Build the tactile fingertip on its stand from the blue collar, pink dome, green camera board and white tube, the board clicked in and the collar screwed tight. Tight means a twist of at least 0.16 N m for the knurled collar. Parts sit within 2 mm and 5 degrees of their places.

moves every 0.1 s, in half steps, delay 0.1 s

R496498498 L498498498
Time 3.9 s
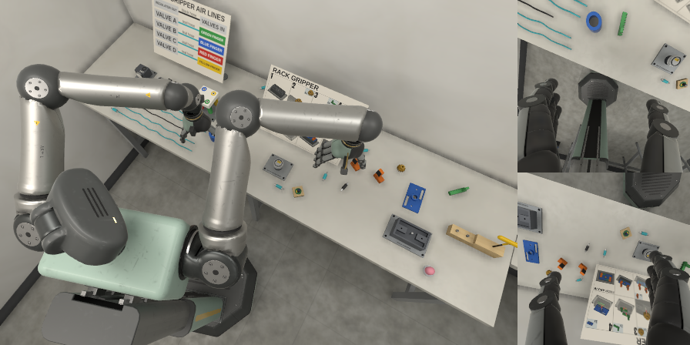C567 R558717347500600500402500518126t500425645i523574647m500574647r477574647e486628333 L444727378500600501598500482126t500576645i523426647m500426647r477426647e373631355

Li500498499r500498499
Li500490495r500490495
Li500486493r500486493
Li500480489r500480489
Li500485491r500485491
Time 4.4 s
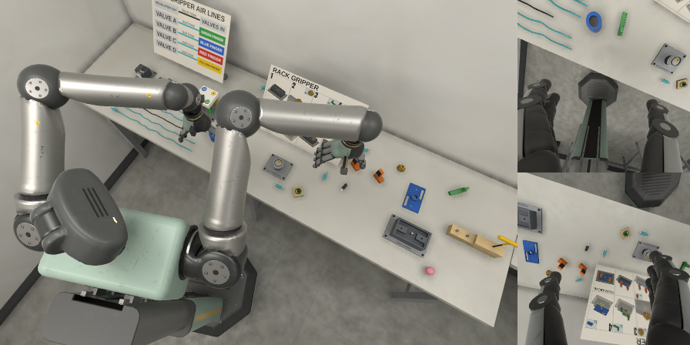C567 R558717347500600500402500518126t500425645i523574647m500574647r477574647e486628333 L444727378500600501598500482126t500576645i523416642m500426647r477416642e374631355

Li500487491r500487491
Li500491492r500491492
hold
Li500496497r500496497
Ri500503499r500503499
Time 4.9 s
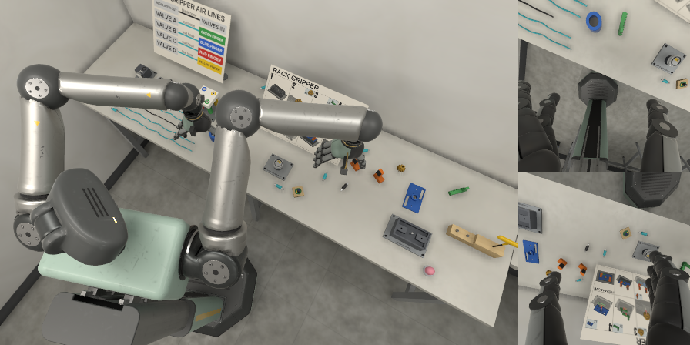C567 R558717347500600500402500518126t500425645i523574647m500574647r477574647e486628333 L444727378500600501598500482126t500576645i523399630m500426647r477399630e374631355

Ri500511495r500511495
Ri500517491r500517491
Ri500521487r500521487
Ri500517489r500517489
Ri500512492r500512492
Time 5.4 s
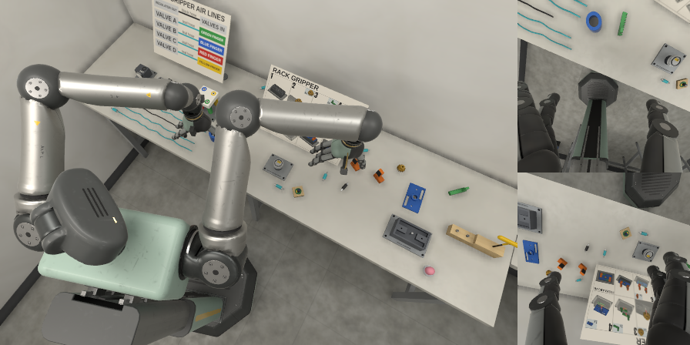C567 R558717347500600500402500518126t500425645i523592637m500574647r477592637e486628333 L444727378500600501598500482126t500576645i523397629m500426647r477397629e374631355

Ri500508494r500508494
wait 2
L496498498t500496500m500504500
L496496498t500493500m500508500
Lt500490500m500510500
Lt500489500m500510500
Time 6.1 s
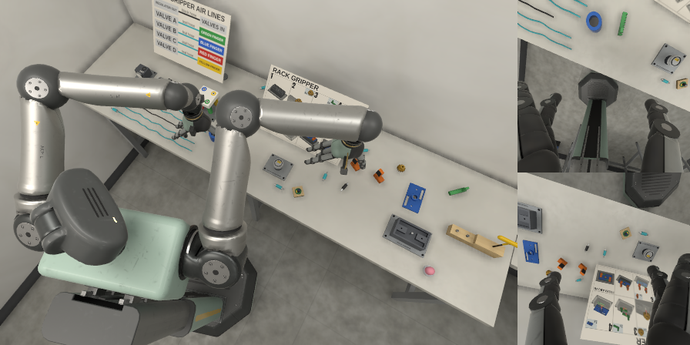C567 R558717347500600500402500518126t500424645i523603629m500574647r477603629e486628333 L443727378500600501598500482124t500572645i523397629m500430647r477397629e373630355

Lt500491500m500510500
Lt500492500m500511500
Lt500494500m500511500
Lt500494499m500511500
Lt500494499m500511500
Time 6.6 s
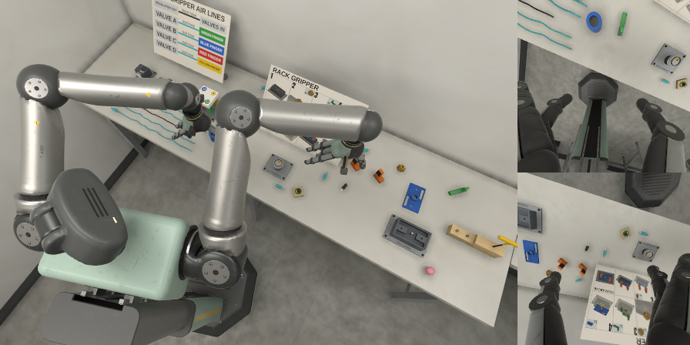C567 R558717347500600500402500518126t500424645i523603629m500574647r477603629e486628333 L444726378500600501598500482095t500559646i523397629m500446647r477397629e373630355

L494496496t500493499m500511500
Lt500492500m500511500
Lt500491500m500512500
Lt500491500m500512500
Lt500491500m500512500
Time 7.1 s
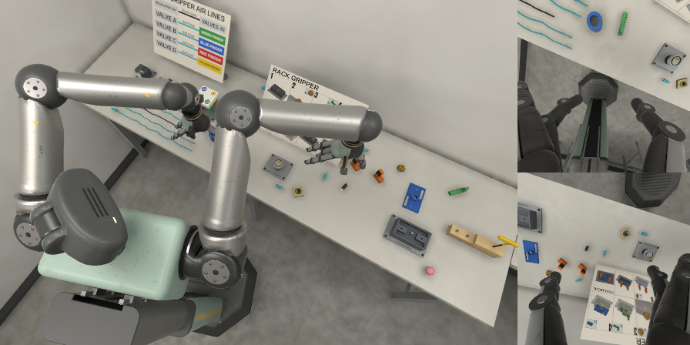C567 R558717347500600500402500518126t500424645i523603629m500574647r477603629e486628333 L443726378500600501598500482070t500550645i523397629m500462647r477397629e373630355

Lt500491500m500505500
Lt500491500m500505500 B501499498
Lt500490500 B503497489
Lt500489500 B505493476
Lt500498500m500504499 B508489463
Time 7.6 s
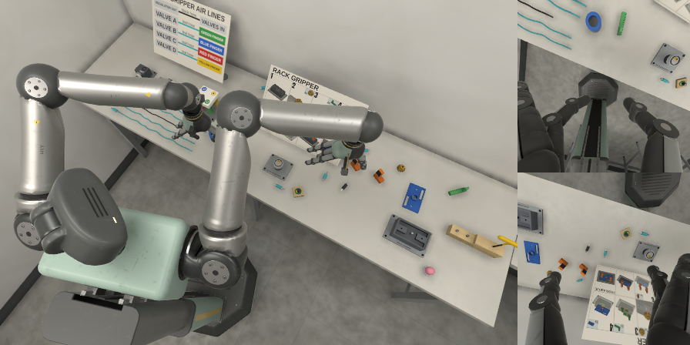C567 R559717346500600500402500519126t500424645i523603629m500574647r477603629e487629333 L445726378500600501598500481047t500538645i523397629m500473647r477397629e375630356

Lt500491498i500502502m500516495r500502502 B511485451
Lt500498500i500501500m500500499r500501500 B513482441
Lt500495500m500496501 B514479433
Li500499499r500499499 B515478429
Lt500497500i500496496r500496496 B516477425
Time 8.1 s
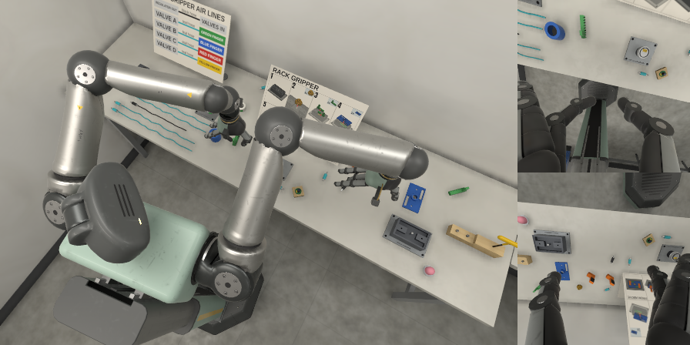C567 R583717320500600500407500538126t500424645i523603629m500574647r477603629e509629321 L477726373500600500593500463034t500530645i523400632m500478645r477400632e403630365

R496496496 Li500496496r500496496 B516477425
Li500496496r500496496 B515478428
Li500498498r500498498 B514479432
B513482438
B512485448
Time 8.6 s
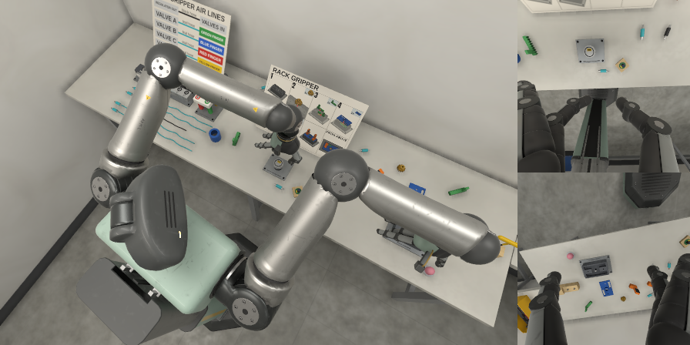C567 R606717275500600500421500562126t500424645i523603629m500574647r477603629e535628297 L519726356500600500579500439035t500528645i523401632m500474647r477401632e446630368

B509488460
B506491472
Li500497498r500497498 B503496486
hold
Li500496496r500496496
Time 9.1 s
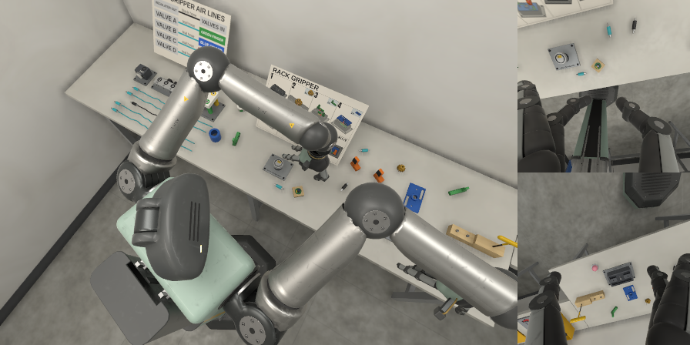C567 R613717252500600500430500572126t500424645i523603629m500574647r477603629e545628283 L537726343500600501570500429035t500528645i523401633m500474647r477401633e466630366

hold
hold
Li500499499r500499499
hold
hold
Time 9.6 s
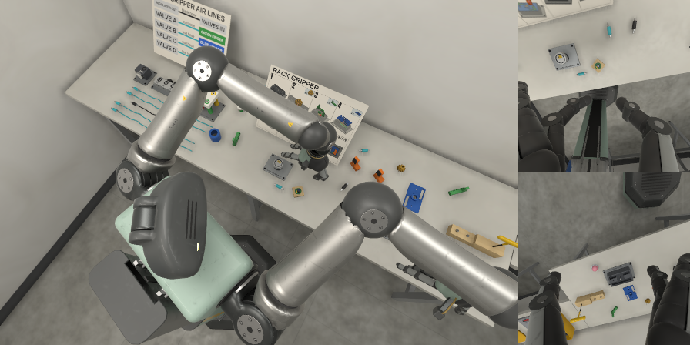C567 R613717252500600500430500572126t500424645i523603629m500574647r477603629e546629282 L537726344500600500570500429035t500527645i523397629m500474647r477397629e466630365

hold
hold
R498502502 L496502500500498500500
R512522507500498500500t500504500m500496500 L496524502500484500500
R529544512500494500500t500507500m500493500 L494546504500466500500
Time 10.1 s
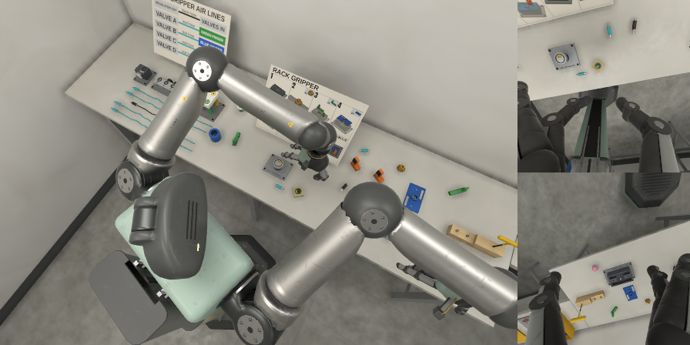C567 R613717252500600500430500572126t500424645i523603629m500574647r477603629e546629283 L537726344500600500571500429035t500527645i523397629m500474647r477397629e466630366

R549570521500484500500t500510500m500490500 L494556508500448500500
R560588530500476500500t500511500m500490500 L496556508500436500500
R564598532500472498500t500509500m500490500 L494556508500430500500
R562598530500472498500t500508500m500489500 L492554505500430500500
R562598530502470498500t500506499m500489499 L490554505502428500500
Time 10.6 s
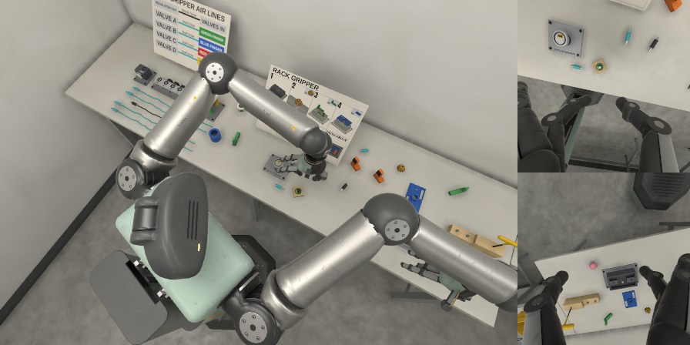C567 R627737258499600499420500559105t500437646i523603629m500560647r477603629e559642281 L536741345500600500596500471035t500527645i523397629m500474647r477397629e470641372

R562596530502470496500t500506499m500489499 L490554505502428500500
R562600530500472496500t500506500m500489500 L492556505500428498500
R560600530500472498500t500507500m500489500 L494556508500428498500e511552517
R551592523502478498500t500508500m500489501 L494556508500430500500e511548511
R537582516502484496500t500509500m500495500 L494556506500428500500
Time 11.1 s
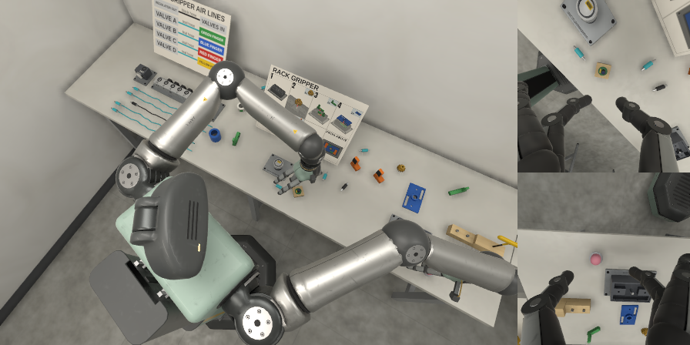C567 R645765266499600499407499536081t500445645i523603629m500544647r477603629e574666272 L535757347500600500593500538035t500527645i523397629m500474647r477397629e473655378

R520560507t500509500m500495500 L492554503500428500500
R504538504500496498500t500509500m500495500 L492554505500430500500
R496518502t500509500m500496500 L490560505500434500500
Rt500509500 L494562506500442500500
Rt500502499m500495499 L496552502500466500500
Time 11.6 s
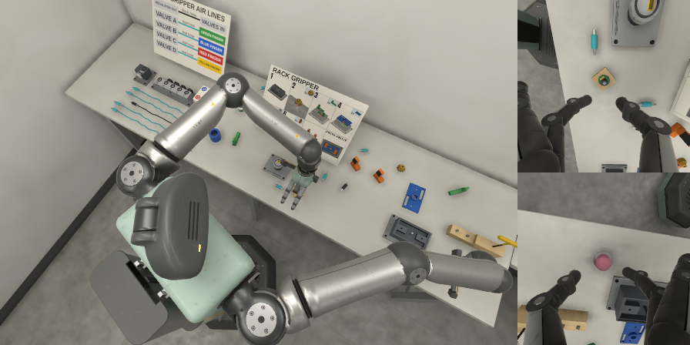C567 R650780269500600500404500528060t500457645i523603629m500535647r477603629e578681265 L534773349500600500550500587035t500527645i523397629m500474647r477397629e475670382

Rt500510498i500498502m500482496r500498502 L496538500500488498500
Rt500502500i500500499m500501500r500500499 L496522498
Rt500503500m500505501
Rm500509502
Ri500504496r500504496
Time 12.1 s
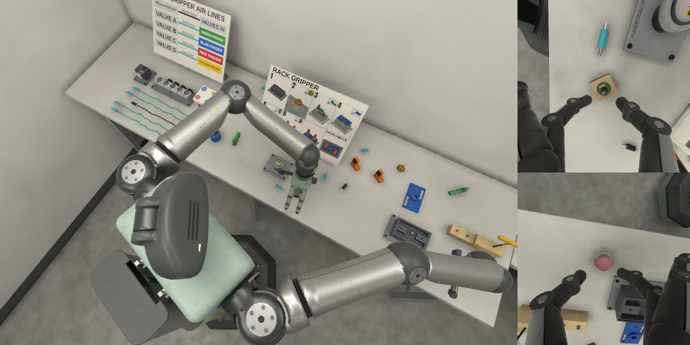C567 R651780269500600500404500528048t500464645i523600631m500530646r477600631e578681265 L533782349500600500535500594035t500527645i523397629m500474647r477397629e475677382

Ri500504496r500504496
Ri500504496r500504496
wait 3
Ri500504496r500504496
R492496499
R490496499
Ri500504496r500504496
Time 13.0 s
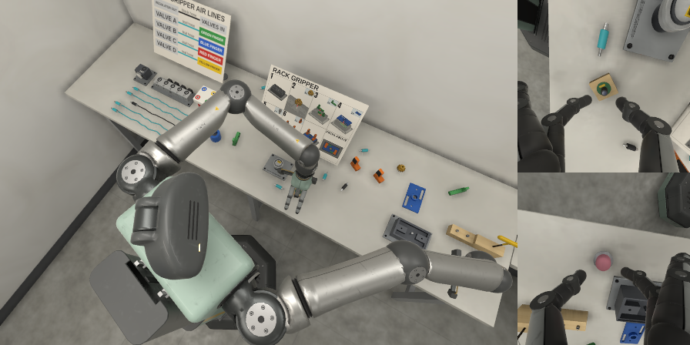C567 R650780269500600500404500528051t500464645i523598633m500533647r477598633e578680265 L533782349500600500536500593035t500527645i523397629m500474647r477397629e475677382

R494496498
hold
Ri500504496r500504496
L498502500t500497500m500504500
L496512502t500495500m500505500
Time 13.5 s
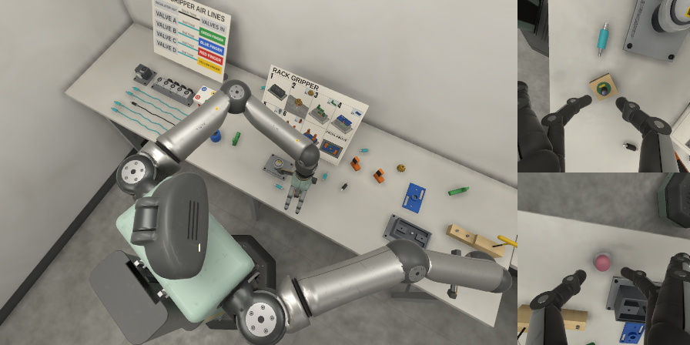C567 R650780268500600500404500528051t500464645i523598633m500533647r477598633e578680266 L533782349500600500536500593035t500527645i523397629m500474647r477397629e475677382

L496518502m500505500
Ri500504496r500504496 L496520502t500495500m500505500
L498520500t500495500m500505500
Ri500506494 L498518500t500495500m500505500
L496512500t500495500m500505500
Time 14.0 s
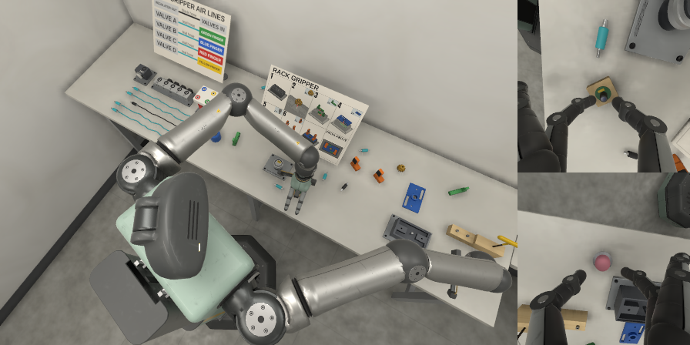C567 R650780268500600500404500528051t500464645i523598633m500533647r477598633e578680266 L533787350500600500536500593021t500521645i523397629m500482647r477397629e476680382

Rr500504496 Lt500495500m500505500
Ri500504496 L496500500t500495500m500505500
Lt500495500m500505500e504496494
Lt500495500m500505500
Rr500504496 Lt500499499i500501501m500504498r500501501
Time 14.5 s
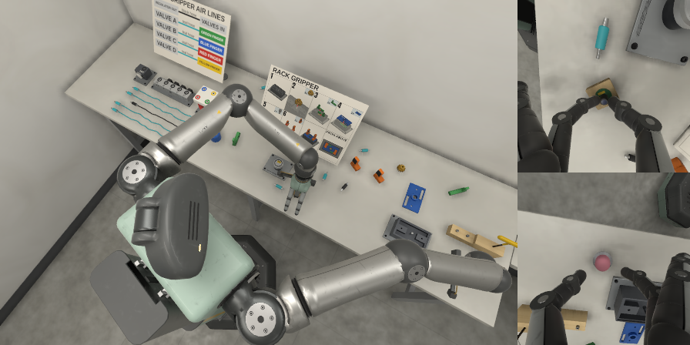C567 R650780268500600500404500528051t500464645i523599633m500533647r477597634e578680266 L533789350500600500535500593010t500515645i523397629m500487647r477397629e476681382

Lt500496498i500503503m500509496r500503503
R494498500i500504496 Lt500493496i500506505m500514493r500506505
L498484500t500492496i500506505m500512494r500506505
Rr500504497 L498458500t500491497i500506505m500512495r500506505
L494442504500510500500i500506505r500506505
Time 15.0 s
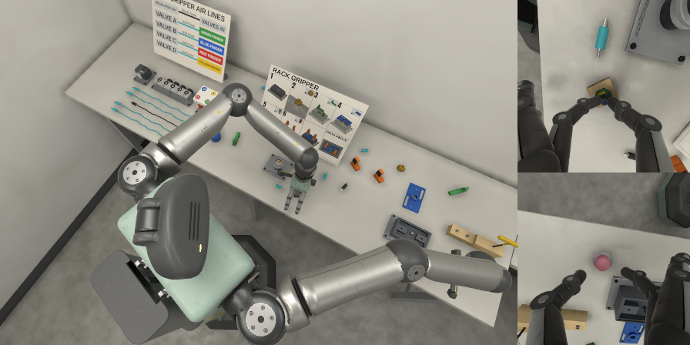C567 R650780269500600500404500528051t500464645i523598633m500533647r477597634e578680266 L533786350500600500536500593008t500515644i523403633m500489646r477403633e476680382

Ri500504496 L487440511500528500500i500507505r500507505
Rr500504496 L483452519500548500500i500507505r500507505
L481466523500560500500i500507504r500507504
Rr500504497 L478478525500566500500i500507504r500507504e488462505
Ri500506494 L476484529500568500500e486466507
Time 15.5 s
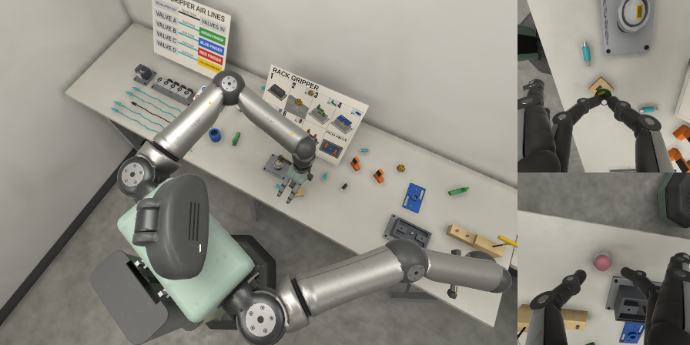C567 R650780269500600500404500528051t500464645i523598633m500533647r477599632e578680266 L530774354500600500568500573008t500514645i523412640m500489646r477412640e471669384

L476488529500568500500i500506503r500506503
Ri500504496r500501499 L474492528500568500500
Ri500504496 L474490530500568500500
L474492528498568500500i500504502r500504502
Ri500504496 L474494530500568500500
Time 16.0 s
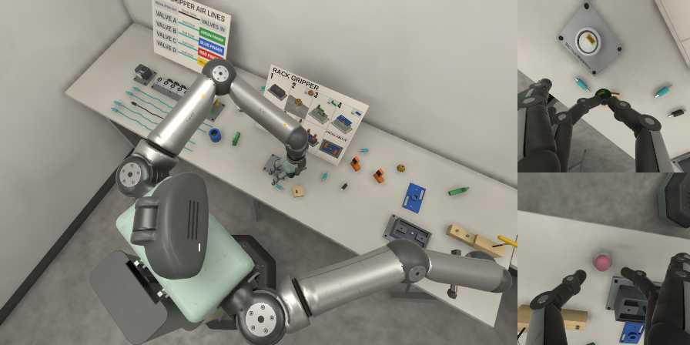C567 R650780268500600500404500528051t500464645i523598633m500533647r477603629e578680266 L524771362500600500598500518008t500514645i523419644m500489646r477419644e466661387

L474496528500568500500e484476503
L474496530500568500500e482478505
L474498530500566500500e477498515
Ri500504496 L474500528498568500500e475506518
L474502528498568500500e475512520
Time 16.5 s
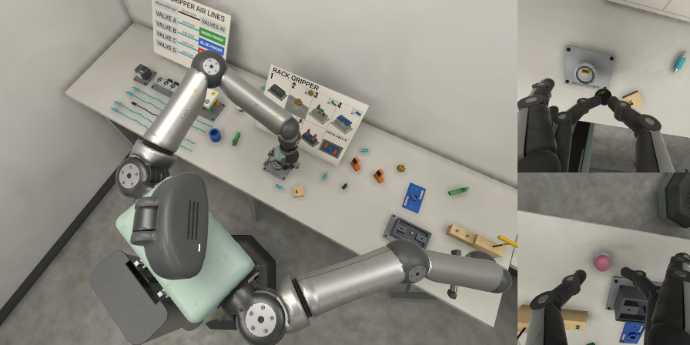C567 R650780268500600500404500528051t500464645i523598633m500533647r477602629e578680266 L518771370500600500590500455008t500514645i523422645m500489646r477422645e460656390

L474502530500566498500e475512518
L474508530500568498500e475520520
Ri500504496 L476516527500556500500e483520515
L483524517500532500500e496516508
L490522507500516500500e504514502
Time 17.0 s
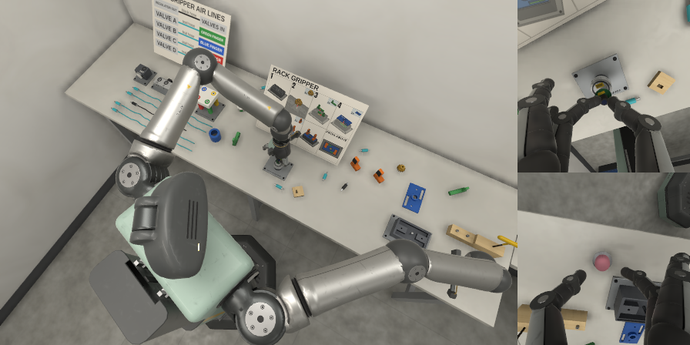C567 R650780269500600500404500528051t500464645i523598633m500533647r477602629e578680266 L512774378500600500552500414008t500514645i523422645m500489646r477422645e453660395

L496510504e506510500
Ri500504496
hold
hold
L498508500
L498514500502500498500
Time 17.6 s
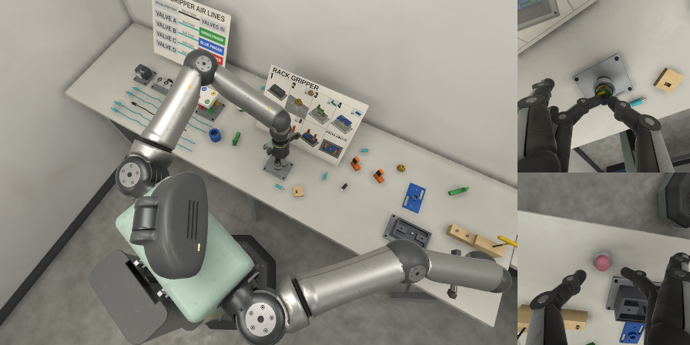C567 R650780268500600500404500528051t500464645i523597634m500533647r477602629e578680266 L512776379500600500548500412008t500514645i523422645m500489646r477422645e453661396

Ri500504496 L498510500
L498502498
hold
hold
Ri500504497
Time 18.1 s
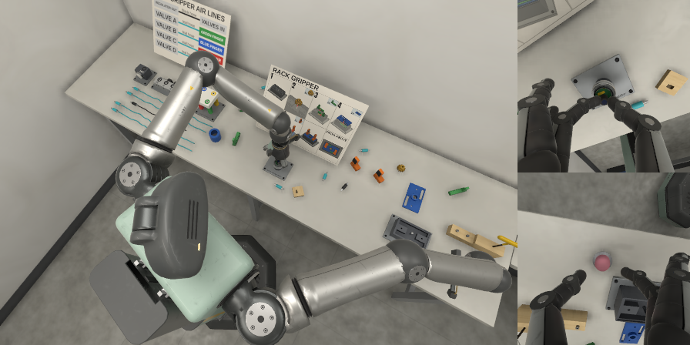C567 R650780268500600500404500528051t500464645i523597634m500533647r477602629e578680266 L512778379500600501548501412008t500514645i523422645m500489646r477422645e453663396

hold
hold
Ri500504496
hold
Ri500504497
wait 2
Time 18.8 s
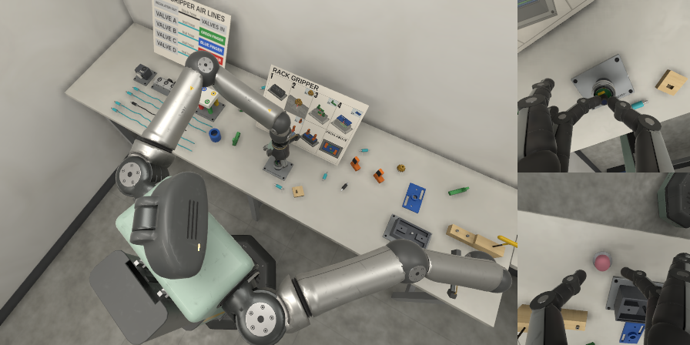C567 R650780268500600500404500528051t500464645i523600631m500533647r477602629e578680266 L512778379500600501548501412008t500514645i523422645m500489646r477422645e453663396

Ri500501499
L496500500498500496500
L496502500
L496506500
L496508500
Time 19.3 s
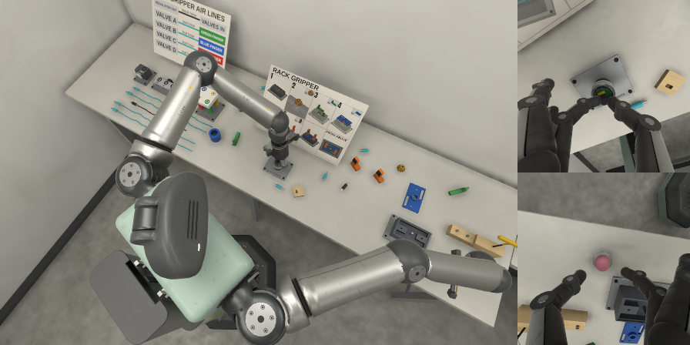C567 R650780268500600500404500528051t500464645i523602629m500533647r477602629e578680266 L512779379502600500548499412008t500514645i523422645m500489646r477422645e452663397

L498508500
L498506500
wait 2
Lt500487494i500498499m500519491r500498499
L496504500t500481491i500499499m500527486r500499499
L496508500t500481490m500528485
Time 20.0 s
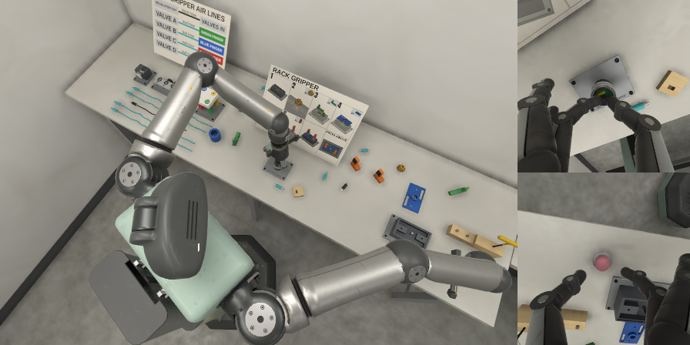C567 R650780268500600500404500528051t500464645i523602629m500533647r477602629e578680266 L512780379502600500548499412007t500514644i523421645m500489646r477421645e452664397

L496510500i500501500r500501500
L496514500t500482491
L496516500e502524504
L496520500e502534506
L496524500e504530504
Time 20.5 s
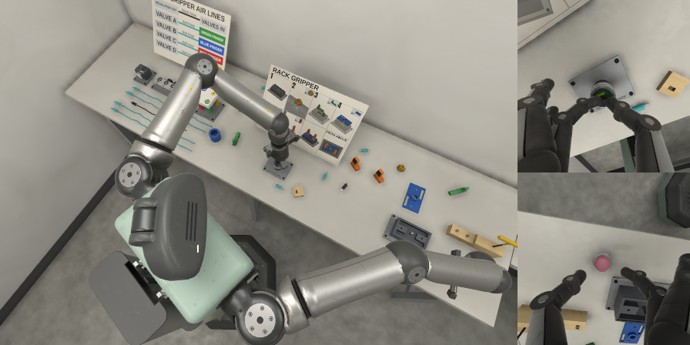C567 R650780268500600500404500528051t500464645i523602629m500533647r477602629e578680266 L512781378502600500548499412006t500512643i523422645m500488646r477422645e452666397

Le502524504
hold
hold
hold
L494518502t500492497m500516494
L494512502t500500501m500501500
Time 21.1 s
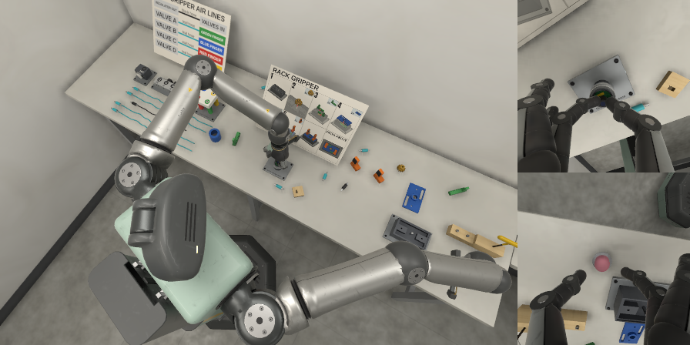C567 R649780268500600500404500528051t500464645i523602629m500533647r477602629e578680265 L512781378503600500548499412006t500512643i523422645m500488646r477422645e451668398

L496508502t500501500m500499500
L496504502
L496500502t500501500m500499500
L496496502t500501500
L494476504t500505500i500498499m500495500r500498499
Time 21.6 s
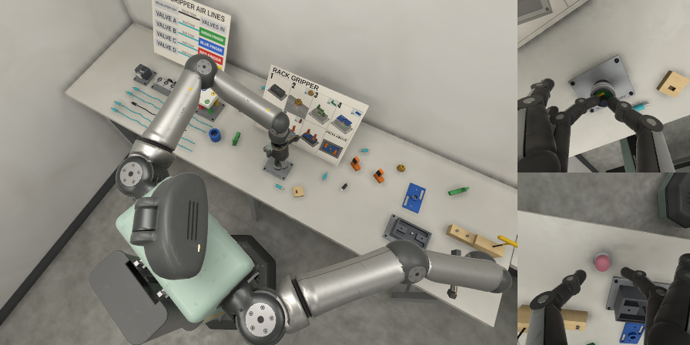C567 R650780268500600500404500528051t500464645i523602629m500533647r477602629e578680266 L512781379502600500548499412011t500515643i523422645m500486646r477422645e451668398

L487458511500496500500t500511501i500488494m500491500r500488494
L466458534500480500500t500515501i500483491m500488500r500483491
L442472558500460500500t500515501i500484490m500487500r500484490
L429486574500444500500t500514501i500488491m500487501r500488491
L427496580500434500500t500513501i500495496m500487501r500495496e425508521
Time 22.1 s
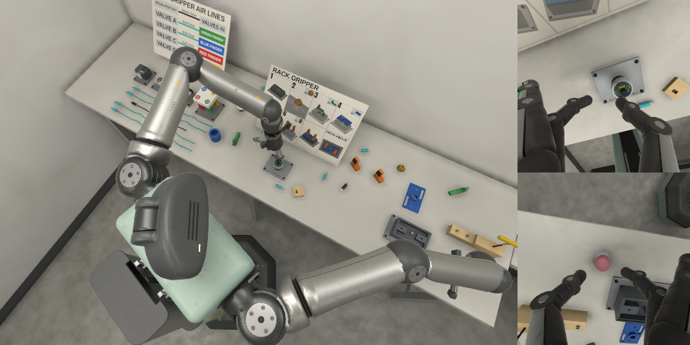C567 R650780268500600500404500528051t500464645i523602629m500533647r477602629e578680266 L504773388502600501565499424038t500529644i523405636m500473646r477405636e441664401

L429502582498430500500t500512500m500489500e427510517
L433502584500428500500t500507500
L436502588500428502500t500504500i500496496r500496496
L440502590500428502500i500496496m500498500r500496496
L446502595500428502500
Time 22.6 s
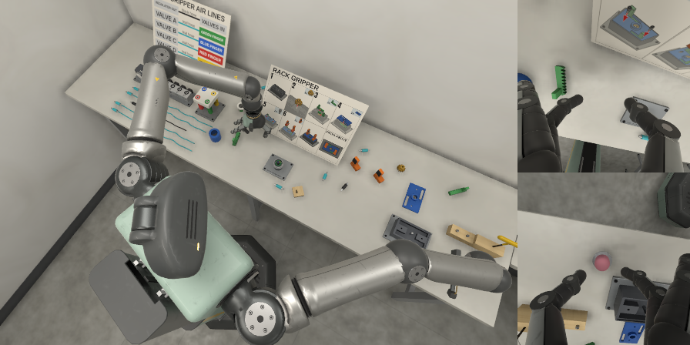C567 R650780268500600500404500528051t500464645i523602629m500533647r477602629e578680265 L487773412502600501598498481062t500541645i523401633m500461646r477401633e421667406

L452502597500428500500
L458500600500430500500
L464500600500430502500
L468504600500428502500e526514502
L470508598500432502500
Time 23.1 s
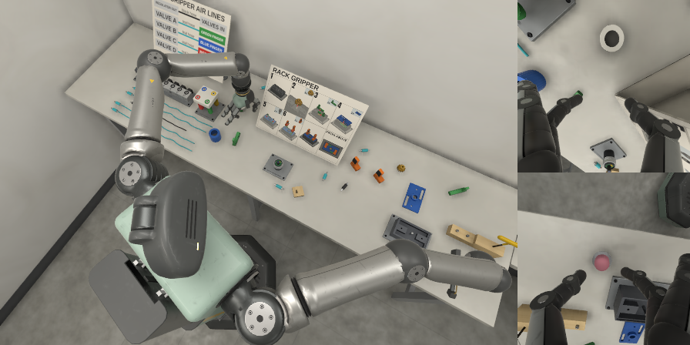C567 R650780269500600500404500528051t500464645i523602629m500533647r477602629e578680266 L476774439501600500589499546063t500541645i523402633m500460647r477402633e414672407

L472518590500446502500
L477530573502464500500
L485536543502482500500
L493534516e524538500
L498520500
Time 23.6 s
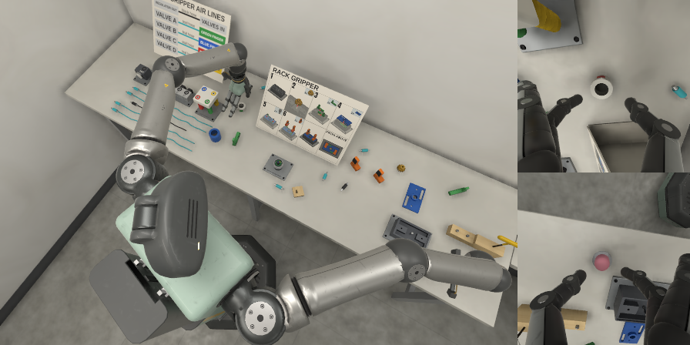C567 R650780269500600500404500528051t500464645i523602629m500533647r477602629e578680266 L471781458500600499566501575063t500541645i523402633m500460647r477402633e422678408

L496506496
hold
hold
hold
hold
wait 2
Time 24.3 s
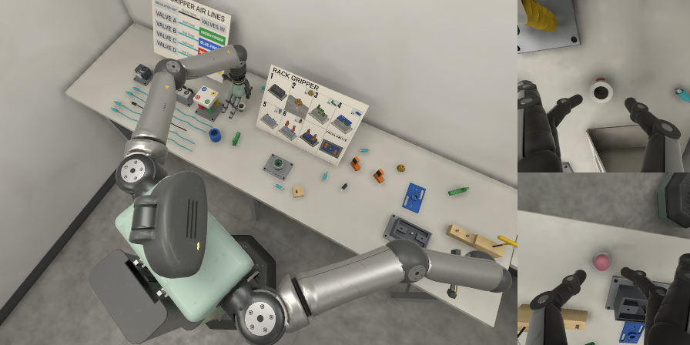C567 R650780269500600500404500528051t500464645i523602629m500533647r477602629e578680266 L470783458500600500566500575063t500541645i523402633m500460647r477402633e423681408

L500498496
hold
hold
hold
L494514496t500497500m500503500
L490530493t500495500m500505500
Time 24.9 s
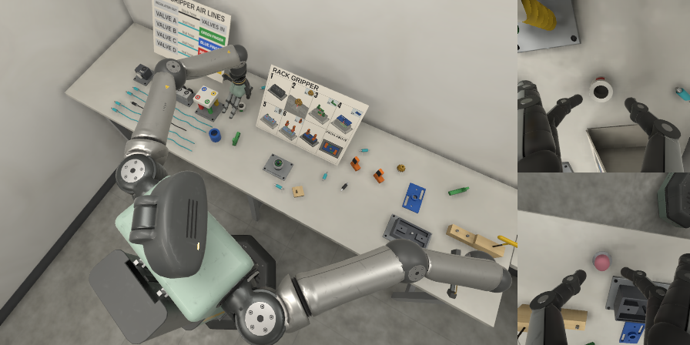C567 R650780269500600500404500528051t500464645i523602629m500533647r477602629e578680266 L471783458500600500566500575063t500541645i523402633m500460647r477402633e423681408

L492536496
L496530498t500495500m500505500
L498516498t500495500m500505500
Lt500495500m500505500
Lt500495500m500505500
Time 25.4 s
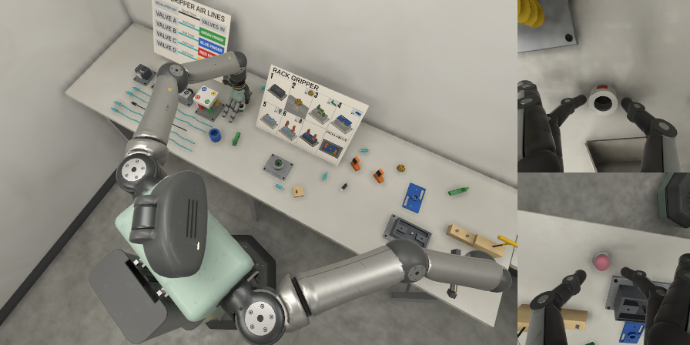C567 R650780269500600500404500528051t500464645i523602629m500533647r477602629e578680266 L470790457500600500566500575050t500535645i523402633m500467647r477402633e423685408

Lt500495500m500505500
Lt500495500m500505500
Lt500495500m500505500
Lt500495500m500505500
Lt500498499m500503499
Lt500494498i500498498m500510497r500498498
